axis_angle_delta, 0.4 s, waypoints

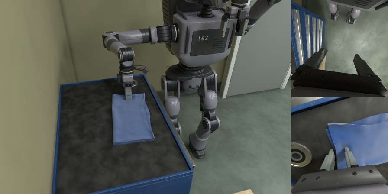R 348 -520 976, 12 -2 -99, 99 -9 12, 34. L 341 -7 1242, 0 0 -100, 0 100 0, 94. Camera 1252 -670 1620, -79 21 -58, 25 97 0

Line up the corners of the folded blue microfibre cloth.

right position: 0.7 -0.2 -0.2; rotation: 0.35 0.94 0.03 0.5; gripper: 2.9
left position: 0.0 0.0 0.0
